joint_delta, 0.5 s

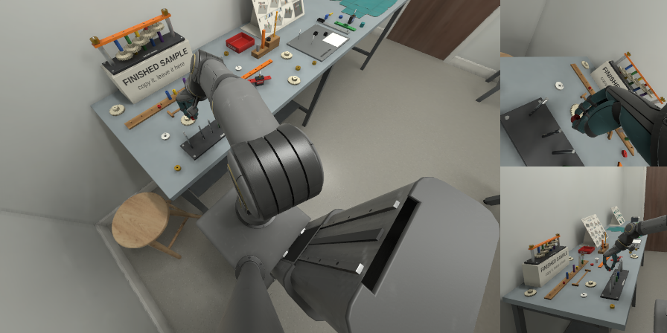R joints 35 -19 14 127 36 45 -55, 401 -44 125, 1 -1 -100, 97 24 1, 3, tips 12 30 104, 20 49 106, 5 42 105. Torso joints 420. Base. Camera -18 114 551, 31 -32 -90, -72 -69 0

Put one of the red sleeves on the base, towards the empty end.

R487475469551525504440497t501509497i498491497m500498499 B500500500
